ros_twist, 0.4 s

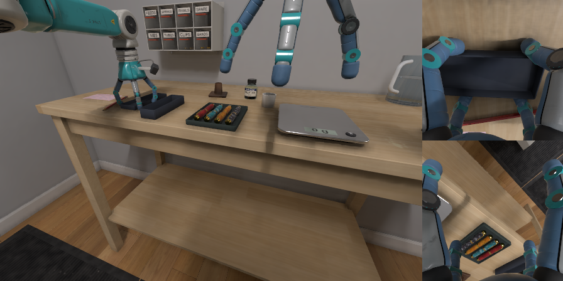R 417 29 154, 0 0 -100, 0 100 0, 126, tips 0 -73 123, 72 0 123, 0 72 123, -72 0 123. L 622 455 14, 5 0 -100, -71 -70 -4, 82, tips 0 48 124, 48 0 124, 0 -47 124, -47 0 123. Head 20 28. Camera 162 31 176, 83 30 -47, 34 -94 0

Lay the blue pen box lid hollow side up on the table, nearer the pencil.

right_twist: {linear: {x: 0.000, y: 0.000, z: 0.000}, angular: {x: 0.00, y: 0.00, z: 0.00}}
right_gripper: {position: 0.126}
right_thumb: {thumb_x: 0.000, thumb_y: 0.000, thumb_z: 0.000}
right_index: {index_x: 0.000, index_y: 0.000, index_z: 0.000}
right_middle: {middle_x: 0.000, middle_y: 0.000, middle_z: 0.000}
right_ring: {ring_x: 0.000, ring_y: 0.000, ring_z: 0.000}
left_twist: {linear: {x: -0.001, y: 0.002, z: 0.023}, angular: {x: 0.00, y: 0.00, z: 0.00}}
left_gripper: {position: 0.089}
left_thumb: {thumb_x: 0.000, thumb_y: 0.018, thumb_z: 0.000}
left_index: {index_x: 0.023, index_y: 0.000, index_z: 0.000}
left_middle: {middle_x: -0.003, middle_y: -0.021, middle_z: 0.000}
left_ring: {ring_x: -0.020, ring_y: 0.000, ring_z: -0.002}
head: {pan: 0.00, tilt: 0.00}
